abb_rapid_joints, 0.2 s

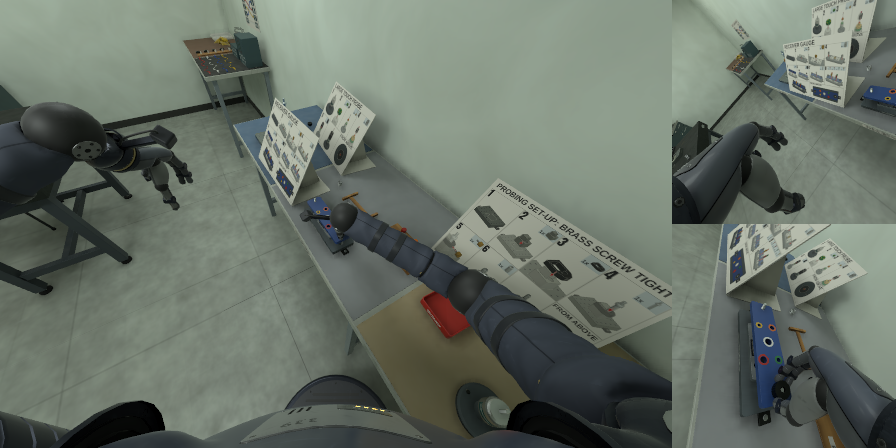R joints 45 12 -62 84 11 -80 64, 593 -15 80, 0 1 -100, 100 -10 0, 19, tips 12 30 124, 25 63 125, 6 66 126, -10 42 57, -21 41 52. L joints 79 75 -67 116 65 -78 50, 518 360 333, 0 -1 -100, -99 -17 0, 73, tips 15 -3 125, 24 -91 126, 6 -91 126, -10 -40 66, -21 -39 59. Torso joints 821. Base. Head 0 50. Camera 128 1 678, 64 0 -77, 0 -100 0
T_ROB_R: MoveAbsJ [45.2,11.6,-61.8,83.5,11.5,-80.1,63.9], vmax, fine, tool0;
T_ROB_R: g_MoveTo 19.5;
T_ROB_R: Set_thumb [12.5,30.0,124.2];
T_ROB_R: Set_index [25.1,63.3,125.5];
T_ROB_R: Set_middle [6.3,65.6,125.7];
T_ROB_R: Set_ring [-10.2,41.5,57.0];
T_ROB_R: Set_little [-21.4,41.1,51.8];
T_ROB_L: MoveAbsJ [79.1,75.4,-66.8,116.4,65.0,-78.4,50.5], vmax, fine, tool0;
T_ROB_L: g_MoveTo 73.2;
T_ROB_L: Set_thumb [14.8,-2.8,124.7];
T_ROB_L: Set_index [24.2,-91.0,125.7];
T_ROB_L: Set_middle [6.4,-90.9,125.9];
T_ROB_L: Set_ring [-9.7,-39.9,65.9];
T_ROB_L: Set_little [-21.1,-39.0,59.4];
Set_torso [821.3];
Set_base [0.0,0.0,0.0];
Set_head [0.0,49.9];

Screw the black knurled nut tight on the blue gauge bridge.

T_ROB_R: MoveAbsJ [44.9,9.3,-61.2,81.7,8.0,-84.6,69.2], vmax, fine, tool0;
T_ROB_R: g_MoveTo 4.8;
T_ROB_R: Set_thumb [20.2,63.0,110.2];
T_ROB_R: Set_index [21.4,46.5,119.5];
T_ROB_R: Set_middle [5.4,47.4,117.7];
T_ROB_R: Set_ring [-10.5,41.8,56.8];
T_ROB_R: Set_little [-21.4,42.0,50.8];
T_ROB_L: MoveAbsJ [79.1,75.3,-66.8,116.5,65.0,-78.5,50.6], vmax, fine, tool0;
T_ROB_L: Set_thumb [14.9,-3.0,124.7];
T_ROB_L: Set_index [24.1,-91.8,125.7];
T_ROB_L: Set_middle [6.3,-91.7,125.9];
T_ROB_L: Set_little [-20.9,-39.0,59.4];
